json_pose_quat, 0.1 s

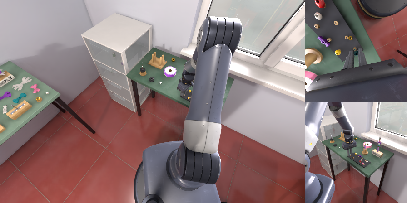R 508 -114 23, 0 0 -100, -59 81 -1, 15. Base. Camera 10 145 755, 53 -6 -85, -11 -99 0
{"arm": {"position": [0.508, -0.114, 0.023], "rotation": [0.002, -0.310, 0.951, -0.002], "gripper": 0.015}, "base": [0.000, 0.000, 0.000]}

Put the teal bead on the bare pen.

{"arm": {"position": [0.509, -0.114, 0.036], "rotation": [0.002, -0.310, 0.951, -0.003], "gripper": 0.008}}
